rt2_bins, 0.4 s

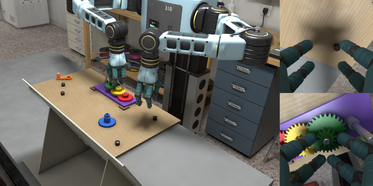R 348 -23 69, -1 -1 -100, -39 -92 1, 27, tips 19 -21 130, 19 22 131, -19 9 130, -19 -9 130. L 401 213 106, 0 0 -100, -91 -42 0, 37, tips 19 27 131, 19 -27 131, -19 -26 131, -19 26 131. Base. Camera 1020 806 608, -61 -62 -49, -73 68 4

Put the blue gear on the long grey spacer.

0 128 128 128 128 128 128 171 128 126 129 128 129 128 128 139 129 128 117 128 128 128 128 128 128 128 171 128 128 128 128 128 128 128 128 128 128 128 128 128 128 128
